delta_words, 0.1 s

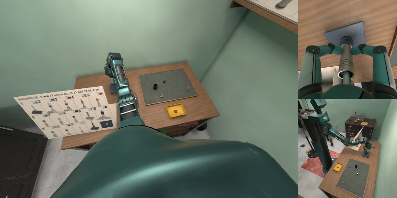R -251 592 515, 0 100 -1, 85 -1 -52, 22, tips 0 -21 136, 15 9 136, -17 10 136. Base. Camera 1493, 0 86 52, 100 0 0

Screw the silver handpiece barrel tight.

R left 1 up 1 cw 22 close 15t500506496i492495495m508495495 B500500500
